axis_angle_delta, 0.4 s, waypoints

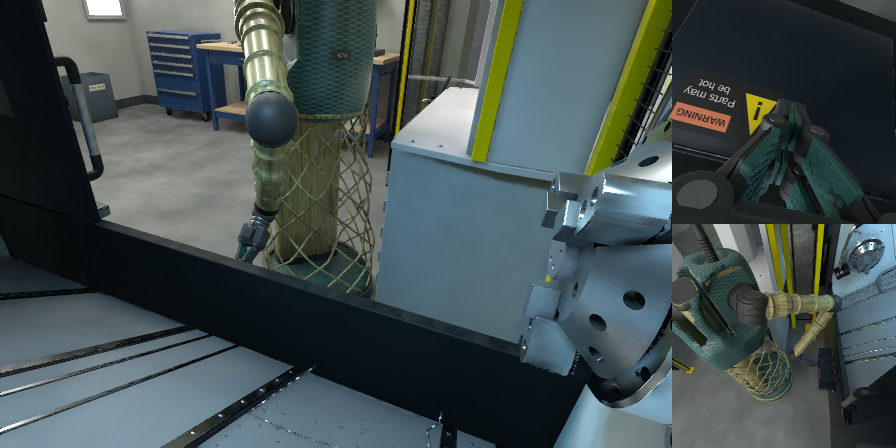R 348 -376 97, 54 -54 -64, 70 71 0, 0. Camera 1365 -491 815, -81 34 -48, 37 93 4

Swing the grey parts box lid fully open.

position: 0.6 -0.5 2.4; rotation: 0.45 0.85 0.27 0.1
